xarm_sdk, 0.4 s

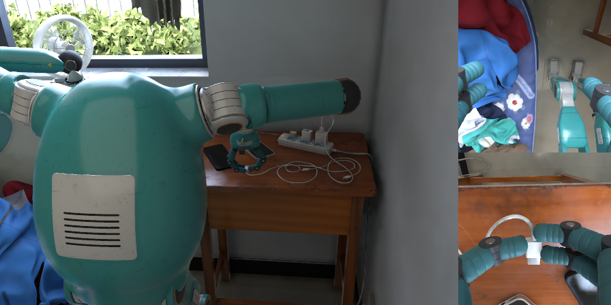R 329 -253 779, 0 0 -100, -3 100 0, 7, tips 0 -15 129, 12 7 130, -12 12 131. L 369 275 892, 0 0 -100, 1 -100 0, 95, tips 0 57 146, 12 -56 146, -12 -56 146. Base. Camera -945 -409 1585, 86 14 -50, 13 -99 -5
right.set_servo_cartesian([329.0, -252.5, 778.8, -179.8, 0.0, -178.5])
right.set_gripper_position(49)
right.move_thumb(0.0, -14.7, 129.1)
right.move_index(11.5, 7.0, 130.3)
right.move_middle(-11.5, 12.4, 130.5)
left.set_servo_cartesian([368.7, 275.5, 891.5, 180.0, 0.0, 0.5])
left.set_gripper_position(643)
left.move_thumb(0.0, 56.7, 145.5)
left.move_index(11.5, -55.8, 146.3)
left.move_middle(-11.5, -55.8, 146.3)
base.move(0.0, 0.0, 0.0)

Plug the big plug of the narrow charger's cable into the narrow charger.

right.set_servo_cartesian([384.0, -299.5, 837.8, -174.6, 3.0, -168.8])
right.set_gripper_position(0)
right.move_thumb(0.0, -10.6, 126.5)
right.move_index(11.5, 3.4, 128.3)
right.move_middle(-11.5, 7.7, 128.4)
left.set_servo_cartesian([368.6, 275.6, 891.7, 180.0, 0.0, 0.5])
left.set_gripper_position(646)
left.move_thumb(0.0, 56.4, 146.3)
left.move_index(11.5, -56.2, 146.2)
left.move_middle(-11.5, -56.2, 146.2)
base.move(0.1, 0.0, 0.0)
